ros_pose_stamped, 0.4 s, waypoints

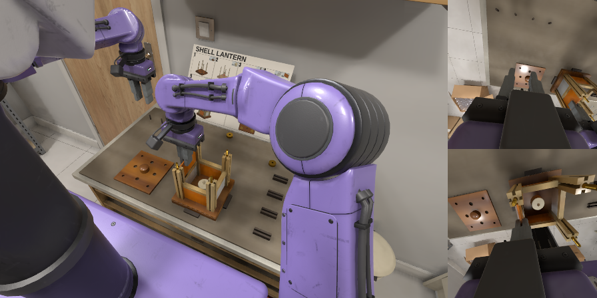R 390 114 155, 0 0 -100, -1 -100 0, 2. L 521 342 216, 0 0 -100, 0 -100 0, 32. Base. Camera 39 -136 626, 65 26 -71, 40 -92 3
right_pose: {position: {x: 0.3900, y: 0.1136, z: 0.1546}, orientation: {x: -1.000, y: 0.004, z: -0.001, w: 0.000}}
right_gripper: {position: 0.0021}
left_pose: {position: {x: 0.5209, y: 0.3420, z: 0.2155}, orientation: {x: 1.000, y: 0.001, z: -0.001, w: 0.000}}
left_gripper: {position: 0.0318}
base: {forward: 0.0000, left: 0.0000, turn_left: 0.000}

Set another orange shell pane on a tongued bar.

right_pose: {position: {x: 0.3902, y: 0.1139, z: 0.1544}, orientation: {x: -1.000, y: 0.004, z: 0.000, w: 0.000}}
right_gripper: {position: 0.0262}
left_pose: {position: {x: 0.5211, y: 0.3417, z: 0.2156}, orientation: {x: 1.000, y: 0.002, z: -0.001, w: 0.000}}
base: {forward: 0.0001, left: 0.0000, turn_left: 0.000}
